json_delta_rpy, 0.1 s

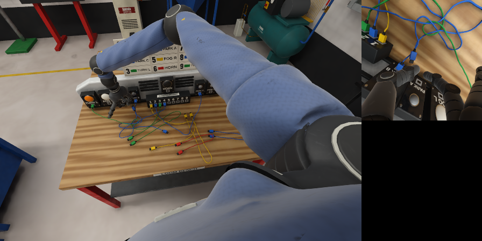R 933 -95 968, 19 -14 -97, -15 97 -17, 64, tips 0 -16 177, 15 126 155, -15 15 178. Base. Head -30 53. Camera 124 -41 1753, 52 -31 -80, -51 -86 0

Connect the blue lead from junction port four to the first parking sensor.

{"arm": {"position": {"x": -3.8, "y": -5.3, "z": -0.8}, "rotation": {"roll": -0.9, "pitch": -2.1, "yaw": 1.8}}}
